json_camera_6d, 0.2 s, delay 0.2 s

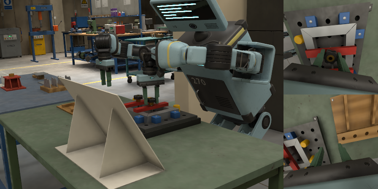R -177 -56 1728, 5 97 22, -57 -16 81, 46. L 42 29 1495, 4 97 22, -96 10 -26, 39. Base. Camera 465, -5 -97 -22
{"right": {"position": [-0.177, -0.056, 1.728], "rotation": [-0.821, 0.164, -0.547, -0.569, -0.156, 0.807], "gripper": 0.046}, "left": {"position": [0.042, 0.029, 1.495], "rotation": [0.281, 0.204, -0.938, -0.959, 0.104, -0.265], "gripper": 0.039}, "base": [0.000, 0.000, 0.000]}

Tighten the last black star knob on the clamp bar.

{"right": {"position": [-0.177, -0.056, 1.729], "rotation": [-0.821, 0.164, -0.547, -0.569, -0.156, 0.807], "gripper": 0.046}, "left": {"position": [0.042, 0.029, 1.496], "rotation": [-0.484, 0.219, -0.847, -0.874, -0.069, 0.481], "gripper": 0.000}, "base": [0.000, 0.000, 0.000]}
